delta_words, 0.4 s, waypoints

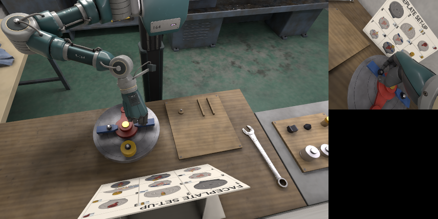R -75 624 392, -1 100 1, 43 1 -90, 11, tips 15 29 124, 15 64 125, 7 45 62, -10 43 56, -22 42 51. Base. Camera 734, 2 82 58, 100 -2 0

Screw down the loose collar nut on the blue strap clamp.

R near 1 ccw 35 tipright 1 open 1t500498500i500502500m500498507r500499503l501497504
